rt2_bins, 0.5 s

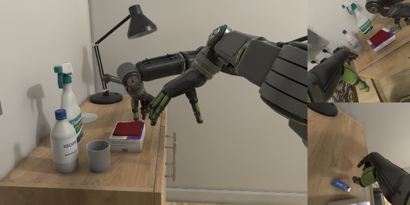R 598 -247 29, 1 0 -100, -37 -93 0, 20, tips 15 22 125, 15 71 125, 6 44 74, -10 40 66, -21 39 60. L 467 45 150, 0 0 -100, -100 0 0, 96, tips 15 12 123, 21 -106 124, 4 -106 125, -13 -107 122, -28 -104 102. Camera 484 678 405, 6 -95 -32, -100 -7 0

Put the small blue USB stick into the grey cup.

0 131 132 139 128 128 153 202 128 128 128 128 128 128 128 128 128 128 128 128 128 128 128 128 128 128 128 128 128 0 128 128 128 128 128 128 128 128 128 128 128 128 128 128 128
